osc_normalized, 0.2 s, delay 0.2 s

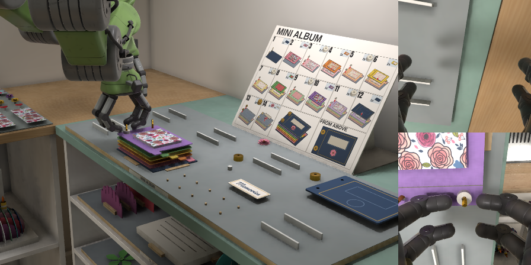R 368 192 856, 0 0 -100, -100 1 0, 23, tips 18 -20 130, 18 20 131, -18 19 131, -18 -19 131. L 503 435 887, 0 0 -100, -12 99 0, 122, tips 18 69 147, 18 -69 147, -18 -69 147, -18 69 147. Base. Camera -225 -936 1277, 55 77 -32, 81 -58 1

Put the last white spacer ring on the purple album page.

[0.046, -0.037, 0.107, -0.002, 0.000, -0.140, 0.64, 0.000, 0.000, 0.000, 0.000, 0.000, 0.000, 0.000, 0.000, 0.000, 0.000, 0.000, 0.000, 0.000, 0.000, 0.000, 0.000, 0.000, 0.000, -0.92, 0.000, 0.000, 0.000, 0.000, 0.000, 0.000, 0.000, 0.000, 0.000, 0.000, 0.000, 0.000, 0.000, 0.000, 0.000]
